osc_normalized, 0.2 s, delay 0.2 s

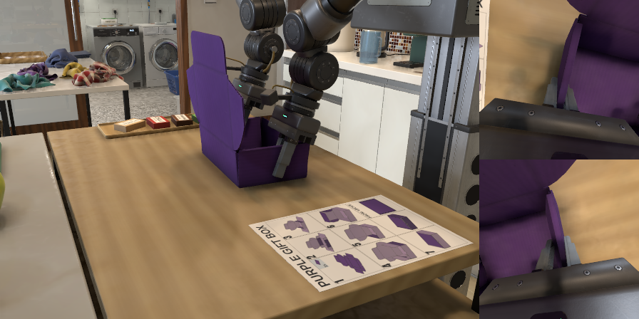R 521 -69 48, 35 -1 -94, -3 -100 0, 21. L 523 150 26, 35 0 -94, -2 -100 -1, 9. Base. Camera 938 903 351, -38 -86 -33, -91 40 0

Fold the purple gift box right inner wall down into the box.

[-0.002, -0.005, -0.004, 0.006, -0.005, -0.012, 0.82, 0.000, 0.000, 0.000, 0.000, 0.000, 0.000, 1.00, 0.001, 0.000, 0.002]
